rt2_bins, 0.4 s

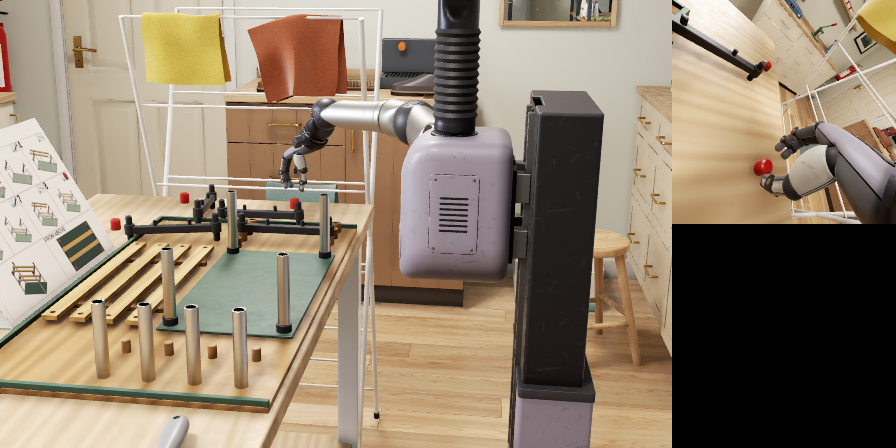R 433 -686 59, 0 1 -100, 78 -62 -1, 32, tips 13 17 105, 20 61 105, 5 62 105, -8 33 55. Base. Camera 15 1358 556, 15 -95 -27, -99 -16 0

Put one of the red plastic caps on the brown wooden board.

0 128 126 124 128 128 127 153 128 128 128 128 128 128 128 128 128 128 128 128 128 128 128
